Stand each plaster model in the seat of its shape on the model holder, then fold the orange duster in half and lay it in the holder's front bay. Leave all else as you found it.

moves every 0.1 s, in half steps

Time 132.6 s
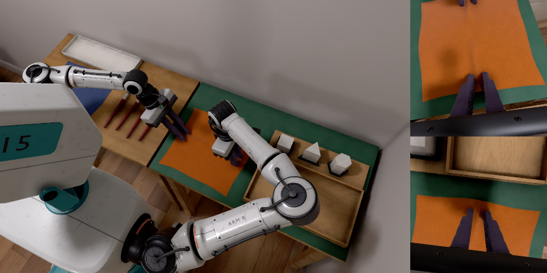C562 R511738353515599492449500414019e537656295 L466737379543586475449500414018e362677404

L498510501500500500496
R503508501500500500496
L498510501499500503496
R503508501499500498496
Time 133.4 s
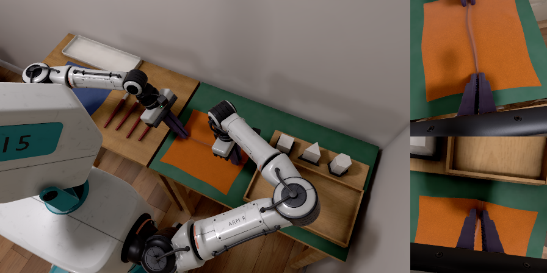C562 R511738353515599492450500414009e537656294 L466737379544586474449500414003e362678404

L498510501499500503497
R503508501500500500497
hold
R502508499499500498497 L497510499501500502500
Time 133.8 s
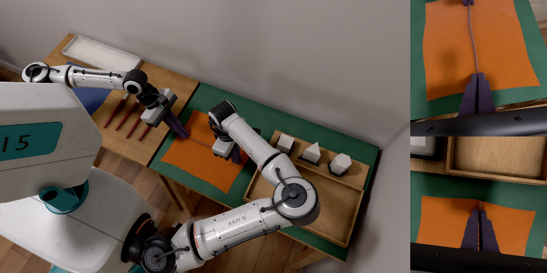C562 R511738353515599492450500414003e537656294 L466737379544586474449500414002e362677404

hold
R502498499498500501500 L497500499499500503506
R502482499 L497484499
R500456500 L500458500
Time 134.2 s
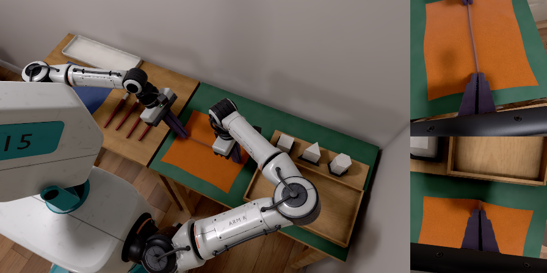C562 R511735353514599491450499414002e537656294 L466734379543586474449499414002e362676404

R500434500500500500506 L500434500
R500424500 L500424500e503458496
R500422500499500498500 L500422500
R500422500 L500422500
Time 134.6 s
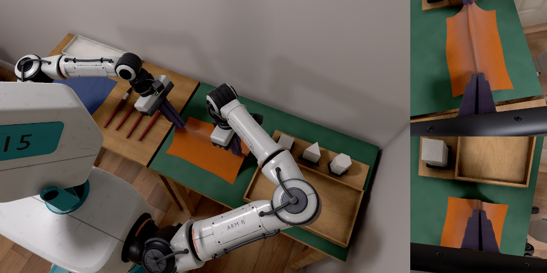C562 R511718353515599492450500414003e535650292 L466717379543587474449500414002e363668403

R500422500e487468495 L500422500
R502422499e487468495 L500422500
R502422499e488470497 L500422500
R500442500e488476499 L500440500
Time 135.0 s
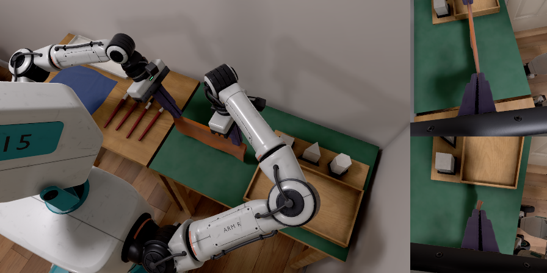C562 R511701353515599492450500414003e532644291 L466700379543587474449500414002e364660401

R500476500 L500474500
hold
hold
R500500500
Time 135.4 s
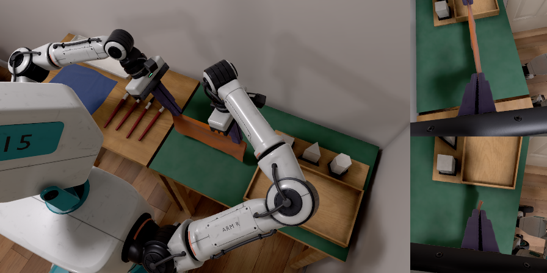C562 R511699353515598491450500414003e532642291 L466698379543587474449500414002e364658401

B499500499
B499500492
B500500479
R502502499 L502500499 B500500464
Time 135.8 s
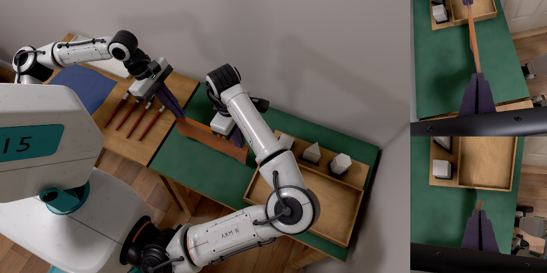C562 R513699348515598490446500416003e531642287 L470698376542586472446500416002e368659402

R504502498 B500500451
L501500497 B500500440
R501500497 B500500434
R501500497500502500500 B500500431
